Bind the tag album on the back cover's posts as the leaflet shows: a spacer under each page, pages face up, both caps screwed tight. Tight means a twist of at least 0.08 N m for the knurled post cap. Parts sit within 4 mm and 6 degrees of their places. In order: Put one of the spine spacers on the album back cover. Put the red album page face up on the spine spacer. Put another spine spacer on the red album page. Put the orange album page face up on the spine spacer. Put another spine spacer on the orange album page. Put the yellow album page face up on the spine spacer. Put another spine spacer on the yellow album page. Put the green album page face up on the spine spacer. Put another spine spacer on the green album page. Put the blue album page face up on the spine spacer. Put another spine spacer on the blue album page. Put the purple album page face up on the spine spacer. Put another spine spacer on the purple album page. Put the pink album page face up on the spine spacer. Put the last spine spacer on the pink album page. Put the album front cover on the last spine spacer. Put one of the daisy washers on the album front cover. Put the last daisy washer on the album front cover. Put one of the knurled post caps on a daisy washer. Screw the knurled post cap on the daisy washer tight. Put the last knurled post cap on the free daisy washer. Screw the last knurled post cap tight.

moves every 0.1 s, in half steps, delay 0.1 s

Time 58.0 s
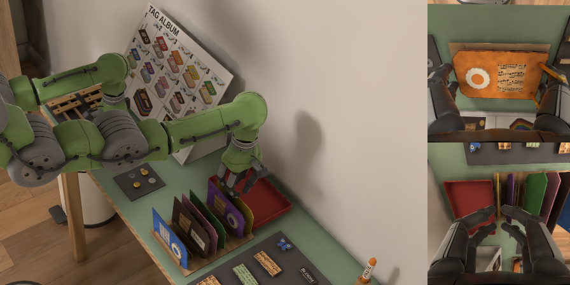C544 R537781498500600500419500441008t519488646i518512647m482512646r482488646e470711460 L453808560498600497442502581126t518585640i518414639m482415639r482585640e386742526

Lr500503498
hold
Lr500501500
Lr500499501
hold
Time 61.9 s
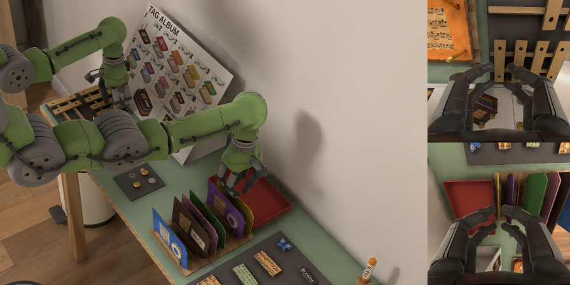C544 R537780498500600500419500441008t519488646i518512647m482512646r482488646e470711460 L450802596500600500441500581021t518520647i518483646m482483647r482517646e393735543

Lt500499500i500501500m500501500r500499500
Lt500498500i500498500m500498500r500502500
Li500496501m500496501r500504501
hold
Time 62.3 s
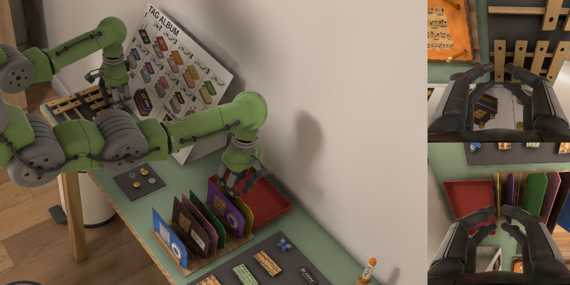C544 R537780498500600500419500441008t519488646i518512647m482512646r482488646e470711460 L450802596500600500441500581019t518518646i518483646m482483646r482517646e393735543

Lt500502500i500497500m500496500r500503500
R497508499 L497504499i500497500
R497518499 L499510498r500502500
R497522499 L499512498500498500500
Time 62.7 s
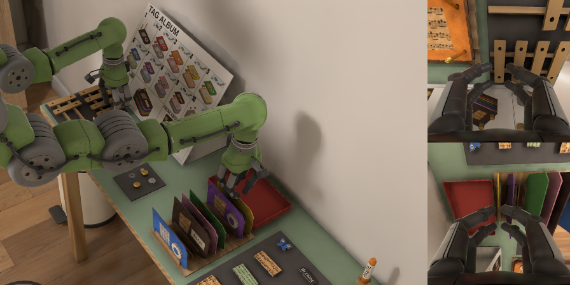C544 R537783498500600500419500441008t519488646i518512647m482512646r482488646e470711461 L450804596500600500441500581024t518520646i518480646m482480646r482520646e393735543

R497522499 L499512498
R497520497 L497512499
R497516499 L497510499
R497508499 L499508498
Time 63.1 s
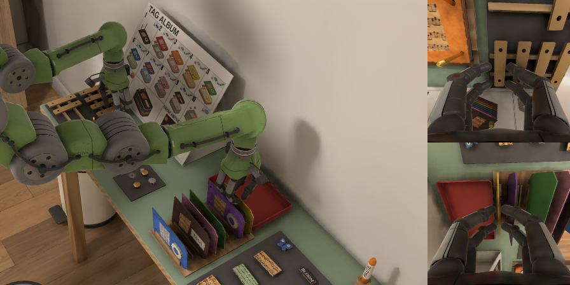C544 R537787498500600500419499441008t519488646i518512647m482512646r482488646e470712461 L450807596500600500441500581025t518520646i518479646m482479646r482520646e393736543

L501506496
L501504496
hold
hold
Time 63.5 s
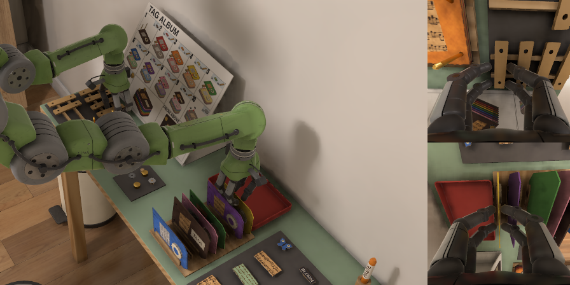C544 R537788498500600500419500441008t519488646i518512647m482512646r482488646e470712461 L450808595500600500441500581025t518520646i518479646m482479646r482520646e394736543

Rt500502500i500497500m500498500r500502500 Lt500498500i500502500m500502500r500498500
Rt500504500i500495500m500496500r500504500 Lt500496500i500504500m500504500r500496500
Rt500504500i500495500m500496500 Lt500496500
Rt500504500i500494500m500495500r500504500 Lt500496500i500504500m500504500r500496500
Rt500504500m500495500r500504500 Lt500496500i500504500m500504500r500496500
